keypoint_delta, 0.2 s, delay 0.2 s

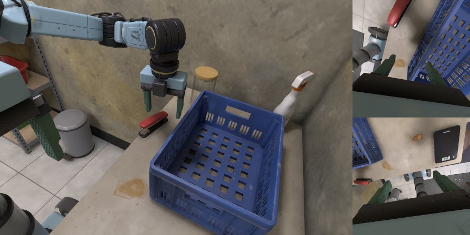R -161 202 100, 0 100 0, -44 0 -90, 110. L -5 358 435, 3 100 -1, 96 -3 -27, 80. Camera 573, 6 66 75, 100 -9 0

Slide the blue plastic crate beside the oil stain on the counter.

R500500500 L533508461498498481510502514
